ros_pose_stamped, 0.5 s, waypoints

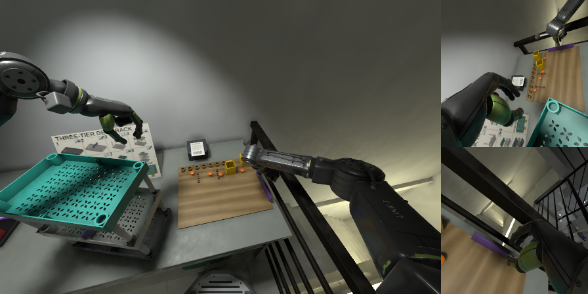R 528 -218 91, 0 0 -100, 20 -98 0, 23, tips 15 28 124, 24 66 125, 7 66 125, -10 40 66, -21 39 59. L 452 270 410, 0 0 -100, -77 64 0, 23, tips 15 -28 124, 24 -66 125, 6 -66 125, -10 -40 66, -22 -39 59. Base. Head 0 43. Camera 110 -1 689, 73 0 -68, 0 -100 0
right_pose: {position: {x: 0.5284, y: -0.2176, z: 0.0912}, orientation: {x: 0.995, y: 0.103, z: -0.002, w: 0.001}}
right_gripper: {position: 0.0234}
right_thumb: {thumb_x: 0.0148, thumb_y: 0.0277, thumb_z: 0.1244}
right_index: {index_x: 0.0238, index_y: 0.0661, index_z: 0.1252}
right_middle: {middle_x: 0.0066, middle_y: 0.0662, middle_z: 0.1248}
right_ring: {ring_x: -0.0098, ring_y: 0.0400, ring_z: 0.0661}
right_little: {little_x: -0.0210, little_y: 0.0393, little_z: 0.0593}
left_pose: {position: {x: 0.4515, y: 0.2703, z: 0.4099}, orientation: {x: 0.423, y: -0.906, z: 0.001, w: 0.000}}
left_gripper: {position: 0.0231}
left_thumb: {thumb_x: 0.0153, thumb_y: -0.0279, thumb_z: 0.1240}
left_index: {index_x: 0.0237, index_y: -0.0659, index_z: 0.1251}
left_middle: {middle_x: 0.0064, middle_y: -0.0660, middle_z: 0.1254}
left_ring: {ring_x: -0.0097, ring_y: -0.0404, ring_z: 0.0662}
left_little: {little_x: -0.0217, little_y: -0.0393, little_z: 0.0593}
base: {forward: 0.0000, left: 0.0000, turn_left: 0.000}
head: {pan: 0.000, tilt: 0.749}

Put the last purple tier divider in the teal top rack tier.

right_pose: {position: {x: 0.5309, y: -0.2185, z: 0.0443}, orientation: {x: 0.995, y: 0.103, z: 0.001, w: 0.000}}
right_thumb: {thumb_x: 0.0147, thumb_y: 0.0278, thumb_z: 0.1244}
right_index: {index_x: 0.0238, index_y: 0.0661, index_z: 0.1251}
right_ring: {ring_x: -0.0099, ring_y: 0.0400, ring_z: 0.0654}
right_little: {little_x: -0.0216, little_y: 0.0394, little_z: 0.0597}
left_pose: {position: {x: 0.4516, y: 0.2703, z: 0.4098}, orientation: {x: 0.423, y: -0.906, z: 0.001, w: 0.001}}
left_gripper: {position: 0.0237}
left_thumb: {thumb_x: 0.0154, thumb_y: -0.0277, thumb_z: 0.1240}
left_index: {index_x: 0.0242, index_y: -0.0662, index_z: 0.1254}
left_middle: {middle_x: 0.0063, middle_y: -0.0664, middle_z: 0.1255}
left_ring: {ring_x: -0.0097, ring_y: -0.0404, ring_z: 0.0663}
left_little: {little_x: -0.0218, little_y: -0.0398, little_z: 0.0586}
base: {forward: 0.0001, left: 0.0002, turn_left: 0.000}
head: {pan: 0.002, tilt: 0.749}
